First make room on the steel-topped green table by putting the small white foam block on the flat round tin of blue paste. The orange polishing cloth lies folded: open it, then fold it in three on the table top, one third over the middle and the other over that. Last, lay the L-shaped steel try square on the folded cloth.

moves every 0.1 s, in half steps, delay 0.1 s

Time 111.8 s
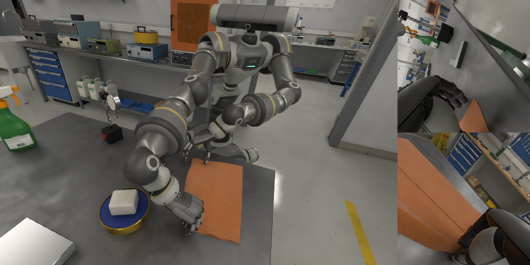C532 R505606322502600499599498485000t512528606i516540605m504539606r489538602l477540592e504549394 L509607381490591460599505485048t511491604i517431606m503430605r489430602l477428592e600560436

Lt505499500i501498500
L500510497
L501508498502500501500t505499501
Lt505499501i501498500
L501508498502500501500t506499501
L500508497i500501500
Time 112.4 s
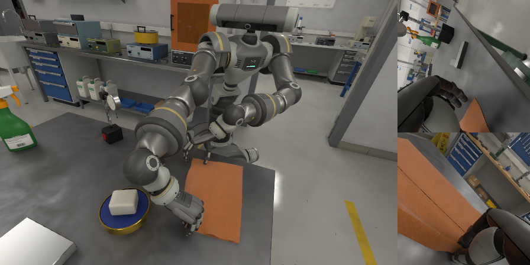C532 R505606322502600499599498485000t512528606i516540605m504539606r489538602l477540592e504549394 L509606381489591460599505485049t511491605i518429605m503430605r489430602l477428592e600561436

hold
Lt506499500
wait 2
L501510498t506499500
hold
L501510498501500498500
L500512497
hold
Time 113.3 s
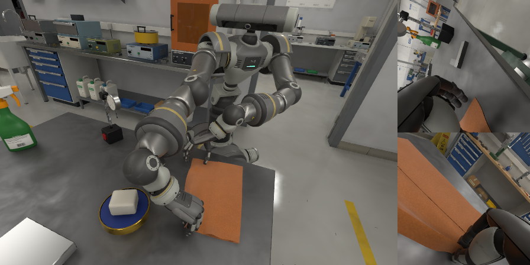C532 R505606322502600499599498485000t512528606i516540605m504539606r489538602l477540592e504549394 L509606381490591460599505485048t512491604i518430606m503430605r489430602l477428592e600560436

Lt506499500
Li499500500
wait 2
L503510497t502496501i500503500m500503500r500504500l500503500
L505510497t501494500i500505500m500505500r500505500l500504500
L508510497m500505500r500505500l500504500
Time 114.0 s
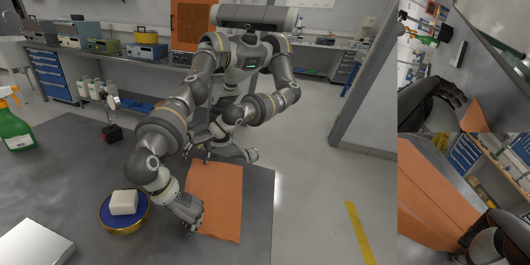C532 R505606322502600499599498485000t512528606i516540605m504539606r489538602l477540592e504549394 L509606381490591460599504485047t512491604i517431605m503431605r490431602l477429592e600560436

L508510497t501495500i500505500m500505500r500505500l500504500
L507510495t501496500m500505500r500505500l500504500
L507510495t501496500i501505500m500505500r500505500l500504500
L508512497t501496500i501506500m500505500r500506500l500504500
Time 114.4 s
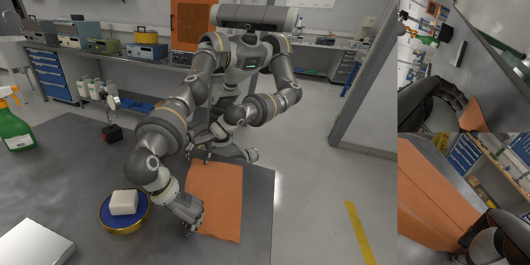C532 R505606322502600499599498485000t512528606i516540605m504539606r489538602l477540592e504549394 L510607380490591460599505485037t511486604i517435606m503437605r490437602l477434592e601561436

L508512497t501496500m500505500r500505500l500504500
L508512497m500505500r500506500l500504500
L511512496t501496500i501507499m500505500r500506500l500504500
L511512496t501496500m500505500r500506500l500505500
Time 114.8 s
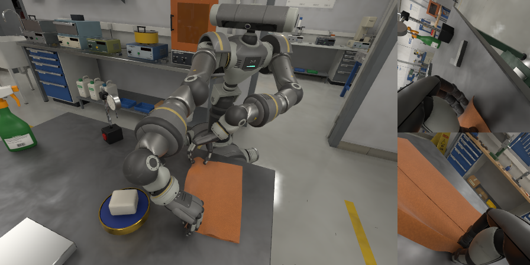C532 R505606322502600499599498485000t512528606i516540605m504539606r489538602l477540592e504549394 L511606380489591460599506485030t511482604i517436606m503443605r490444602l477439592e602561436

L510514495m500505500r500506500
L510514495t501497501i500505500m500505500r500506500l500505500
L512514495t501497501m500505500r500506500l500505500
L512512495t501496500i500505500m500505500r500506500l500505500
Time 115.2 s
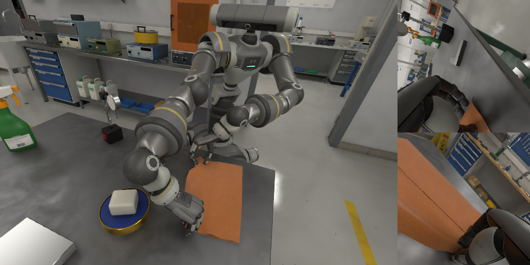C532 R505606322502600499599498485000t512528606i516540605m504539606r489538602l477540592e504549394 L512607380489591460599506485021t511478604i517438605m503449605r489451603l477445592e603561436

L512514495t501495500i501507500m500505500r500506500l500505500
L510514495t501495500i501507500m500506500r500506499l500505500
L511514496i501508499m500506499r500505499l500505500
L511514496t501495500i501510499m500506500l500505500
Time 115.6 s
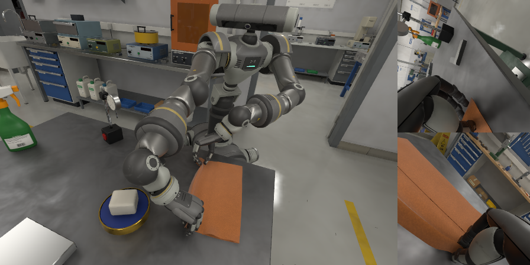C532 R505606322502600499599498485000t512528606i516540605m504539606r489538602l477540592e504549394 L513606380488591460599506485013t512473605i517439606m503455606r489459603l477451592e604561436

Lt501495500i501511499m500505500l500505500
Lt501494500l500506500
Lt500493500i501510499
Lt500492500i501511499
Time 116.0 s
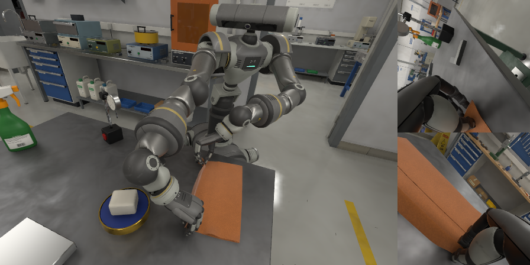C532 R505606322502600499599498485000t512528606i516540605m504539606r489538602l477540592e504549394 L514606380488591460599506485006t512470605i517443607m503459607r489462602l477457592e605562436

Lt500491499i500511499
L507516495t501496498i500511498
Li500513498
Li500512497
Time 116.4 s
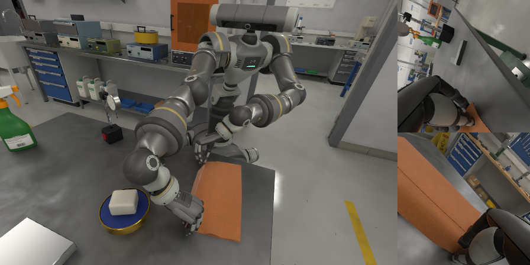C532 R505606322502600499599498485000t512528606i516540605m504539606r489538602l477540592e504549394 L514606380488591460599506485001t512467606i517449607m502458608r489462602l477460592e605561436

hold
Lt500495499i500505499m501504498
Lt500489496i500507497m501505497
L507514495t501483494i499510496m501507496
R501508498 L507508495t501481493i499512496
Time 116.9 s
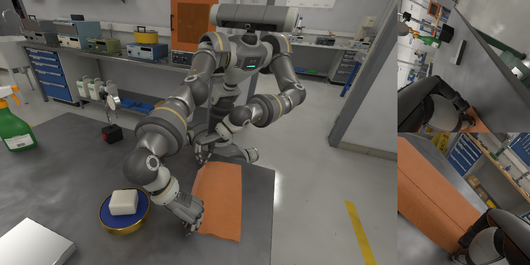C532 R505606322502600499599498485000t512528606i516540605m504539606r489538602l477540592e504549394 L514606380488591460599506485000t513468605i518454607m503459607r489462602l477460592e605561436

R501504498 L508498497
R501500498 L505490497
R500496500 L500484500t501484494i500510496
L499488502t501488496i500507497m502506497
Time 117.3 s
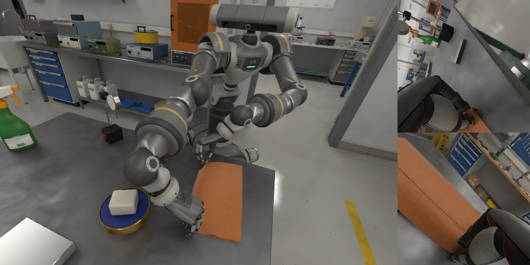C532 R505606321502600499599498485000t512529606i516540605m504539606r489538602l477540592e504548394 L515605379490591461599505485000t513467605i517455606m502459607r489462602l477460592e606561435

L500496503t500489497
Lm501505497
hold
hold
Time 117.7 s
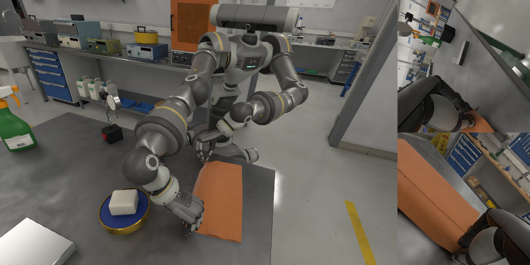C532 R505606322502600499599498485000t512529606i516541605m504539606r489538602l477540592e504548394 L515603380490591460599505485000t513468606i518457606m503459607r489462602l477460592e606560435

L500502500
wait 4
R500502500
R501502498503500500500
R501500498e454512510
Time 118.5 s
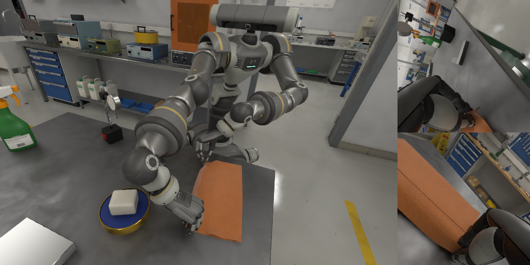C532 R505606322502600499599498485000t512529606i516541605m504539606r489538602l477540592e504548394 L515603380490591460599505485000t513468606i518457606m502459607r489462602l477460592e606560435

R497496500e458510512 L499502502
R502492501e456508515
R499490504e452508516
R499490504e462506517
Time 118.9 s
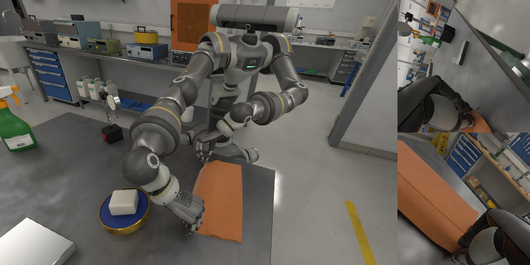C532 R506604321502600500599498485000t512529606i516541605m504539606r489538602l477540592e494550397 L515603380490591460599505485000t513468606i518457606m502459607r489462602l477460592e606560435

R500492503499500502500e474506512
Re488502508
R500498503
hold
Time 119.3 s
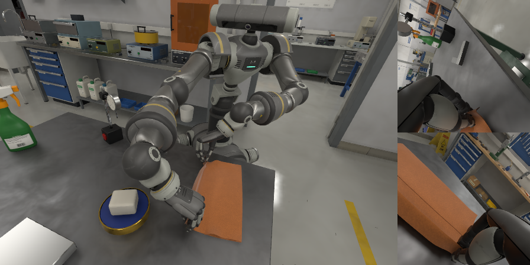C532 R505602322502600500599498485000t512529606i516541605m504539606r489538602l477540592e487551399 L515603380490591460599505485000t513468606i518457606m502459607r489462602l477460592e606560435

hold
R500502500
hold
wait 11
R510486498497500500500 L510484501
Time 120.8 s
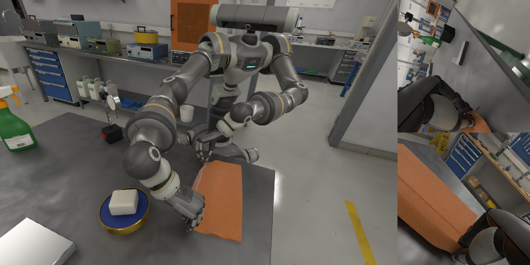C532 R506602322502600500599498485000t512529606i516541605m504539606r489538602l477540592e487551399 L515604380490591460599505485000t513468606i518457606m502459607r489462602l477460592e606560435

R521472494496500502500 L523468501
R531470492493500508500 L534464498501500508500
R542476491494500516500 L541474496503500515500
R546488490495500524500 L543488493504500522500e555512510
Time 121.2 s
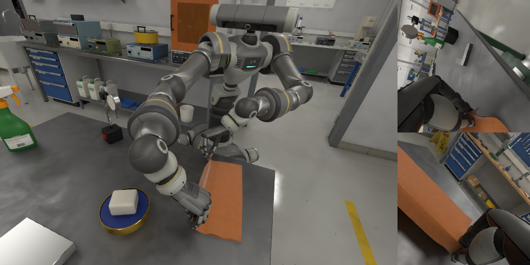C532 R510598321499600497599500485000t512529606i516541605m504539606r489538602l477540592e485550400 L519598380487591461599507485000t513468606i518457606m502459607r489462602l477460592e612558435

R546496492495500527500 L545496491505500528500t501488496e556516514
R542504494495498530500 L543506493504500530500e550530519
R538512493497498531500 L538514493505500531500e540540524
R535520493498498533500 L532518493505500531500e530546526
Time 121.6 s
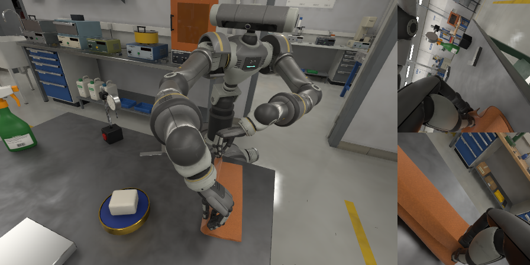C532 R518596319479597493597520485000t512529606i516541605m504539606r489538602l477540592e488548398 L528597378470588463595527486000t513468606i518457606m502459607r489462602l477460592e623563438

R531522495498498530500 L529522494504500530500e522550527
R522520496499498526500 L522520496503500524500e510548525
R514514496499498520500 L515516497503500518500e501538520
R507506498 L506510500502500510500e500522513
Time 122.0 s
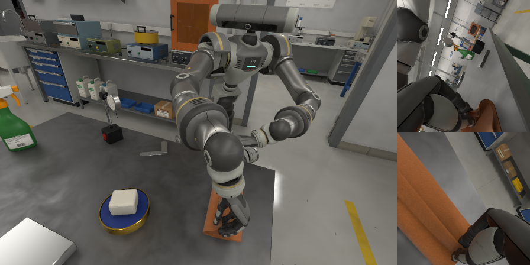C532 R524601318458590492590541486000t512529606i516541605m504539606r489538602l477540592e497547395 L534601377452581466587547487000t512468606i518457606m502459607r489462602l477460592e628573443

R502502501 Le499508504
L500500500
hold
hold
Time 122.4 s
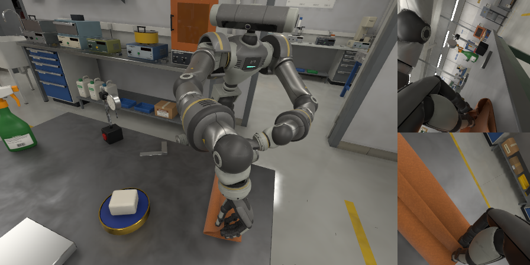C532 R525601318454588491588545487000t512529606i516541605m504540606r489538602l477540592e499547395 L535602377448579467585551487000t512468606i518457606m502459607r489462602l477460592e628576445

hold
L499500502
L499498502
hold
hold
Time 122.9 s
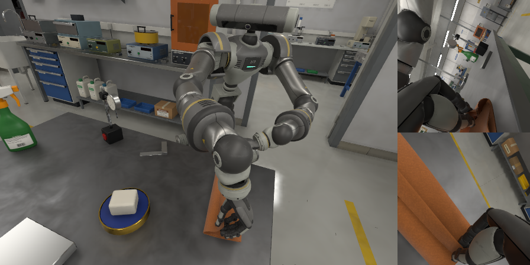C532 R525602318454588491588545487000t512529606i516541605m504540606r489538602l477540592e499547395 L535602377448579467585551488000t512468606i518457606m502459607r489462602l477460592e628576445

hold
Rt502518494i501494498m499497498r500503500l499502501 Lt501491497i499503499m501503498r500497501l499498500
Rt501503497i502508501m499510500r499510501l497511502 Lt500504499i500491501m500490500r499489502l497487502
Rt500486499i502523502m499523500r499527501l498525501 Lt500518500i500479501m500478500r499476502l498476501
Rt500479499i500526501m500530501r500525500l500526500 Lt500523499i500474499m500477499r500471500l500475500
Rt500479500i500521499m501520499r500520499 Lm501485499r500480499
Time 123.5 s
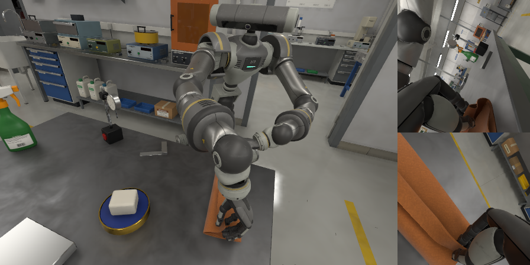C532 R525602318454588491588545487007t513529605i518548607m503549606r488549603l474551594e499547395 L535602377448579467585551487009t512472605i518450607m502450607r489451604l474448594e628576445

Rt500489499i500512497m501510498r501509499l501509499 Lt500510499m501490499r501490498l501490499
Ri500505498r501505499l501505499 Lr501497499l502494499
Rt500499500l501503499
hold
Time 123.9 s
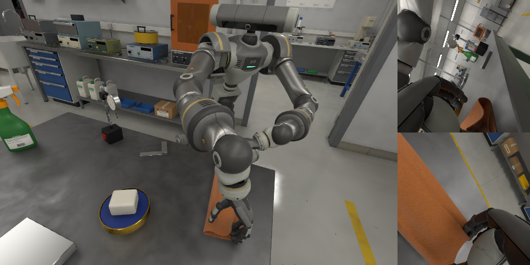C532 R525602318454588491588545487047t513509604i518569605m504569605r489569602l476570593e499547395 L535602377448579467585551487047t512491605i518430605m503432606r489431602l476430593e628576445

hold
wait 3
R500502500501500498500 L500500500500500497500
R501502498501500496500 L500502500498500496500
R501500498500500494500 L501500498498500496500
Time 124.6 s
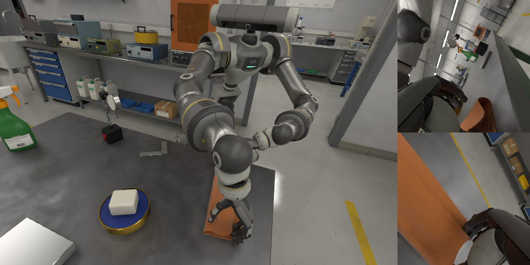C532 R525602318454589491589544487049t513509605i518570605m504570605r489570602l477572592e499547395 L535602377449579467586550487048t512491605i518430605m503431606r490430602l477428592e628575444

R503500500500502494500 L503500500500500494500
R503502500501502493500 L504502498499500492500
R504502498501500490500 L506504500498500490500
R507502498500500487500 L507502498499500489500
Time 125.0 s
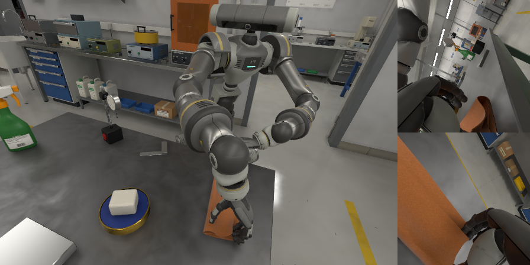C532 R526602318459591492591540486048t513509605i518570605m504570605r489570602l477572592e499548395 L535602377453581466588546487048t512491605i518430605m503431606r490430602l477428592e629573443

R507500498500502487500 L508500499498500487500
R507502498500502487500 L508500499498500487500
R510502498500500487500 L510502498498500487500
R510502498499500489500 L508502497499500489500
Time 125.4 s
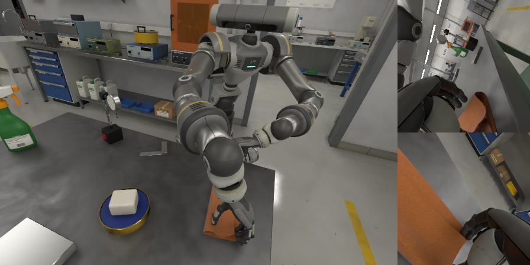C532 R528602317468594492594531486049t513509605i518570605m504570605r489570602l477572592e498549395 L537602377460585465592538486048t512491605i518430605m503431606r490430602l477428592e630569442

R507502498501500490500 L507500498499500492500
R503500500501500493500 L506500500500500494500
R503500500
L500502500500500497500
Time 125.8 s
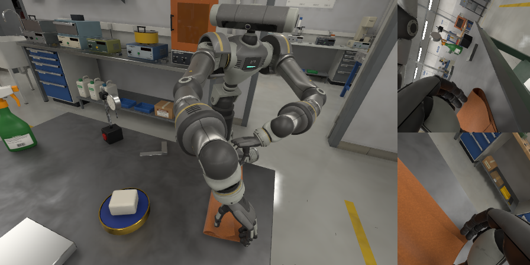C532 R530603317475596493596524486048t513509605i518570605m504570605r489570602l477572592e499550396 L539603376466587464594531486048t512491605i518430605m503431606r490430602l477428592e631566441

hold
hold
hold
R497498503500502494500 L497496497502502494500
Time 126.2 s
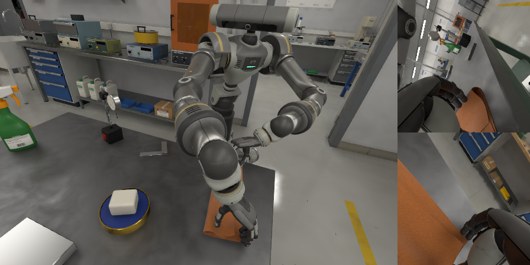C532 R530603317475596492596524486048t513509605i518570605m504570605r489570602l477572592e499550395 L539603376467587464594530486048t512491605i518430605m503431606r490430602l477428592e631565440

R493496508500502487500 L494494495507504485500
R487494512501502480500 L488490492511506478500e463452476
R487492515500504476500 L487490491514506472500e447444473
R487490515500504476500 L486488488515506471500e437448475
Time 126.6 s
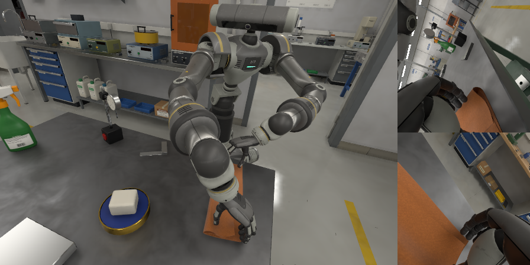C532 R529602319483598493598515485048t513509605i518570605m504570605r489570602l477572592e494551397 L538602375475592469596521484048t512491605i518430605m503431606r490430602l477428592e626560437

R487490515501504474500 L486490488516504469500
R488492514501502474500 L488492487513504469500
R488494514498502477500 L489492491511504472500
R495500509500502484500 L494498495509502481500
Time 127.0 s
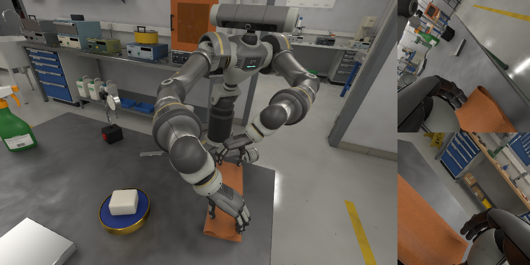C532 R527600322502600493598497482049t513509605i518570605m504570605r489570602l477572592e484554401 L536600373496598480598500482048t512491605i518430605m503431606r490430602l477428592e611549433

R502510504499502492500 L501508496506500490500
R508516499500500497500 L508516497
R507518501 L507518498
R508514499 L507516498498500499500
